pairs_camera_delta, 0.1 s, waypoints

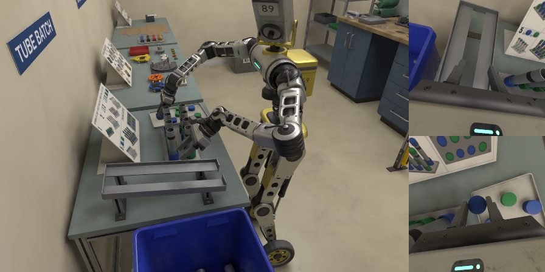R -244 -126 1570, -45 79 42, -20 -54 82, 40. L -88 62 1114, -72 64 25, -19 -54 82, 53. Base. Camera 1665, -4 -83 -55

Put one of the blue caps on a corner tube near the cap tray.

R: position x=+6 y=-56 z=-97 rotation rx=+1.1 ry=+3.2 rz=-5.0 grip=-10 | L: position x=+0 y=+0 z=-1 rotation rx=+0.1 ry=-0.1 rz=+0.4 | base forward=+0 left=+0 turn_left=+0.0
